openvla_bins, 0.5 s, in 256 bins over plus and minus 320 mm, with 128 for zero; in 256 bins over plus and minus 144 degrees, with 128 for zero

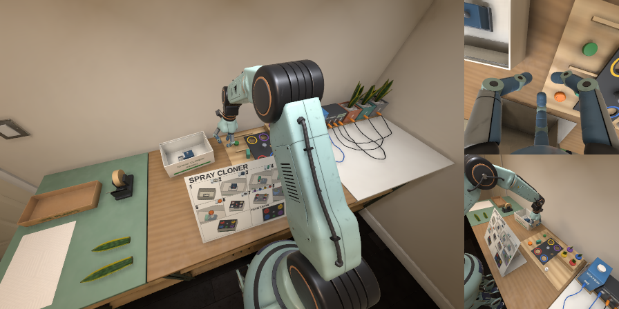R -35 -68 803, -14 64 76, 99 2 17, 35, tips 0 -26 146, 22 13 146, -22 13 147. Base. Head -18 50. Camera 709, 0 -64 -77

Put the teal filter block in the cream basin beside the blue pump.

170 134 138 128 126 130 64 128 128 128 128 128 128 128 128 128 128 128 128 128 128
